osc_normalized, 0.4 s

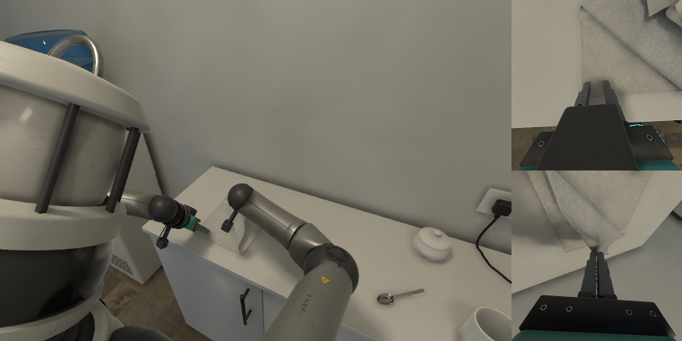R 545 123 88, 58 34 -74, 3 90 44, 2. L 440 235 22, 51 2 -86, 1 -100 -2, 25. Camera 18 -227 676, 70 41 -58, 48 -88 -4

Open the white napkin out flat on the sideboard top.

[0.000, 0.000, 0.000, 0.000, 0.000, 0.000, 0.98, 0.000, 0.002, -0.022, 0.000, 0.000, 0.000, 0.38]
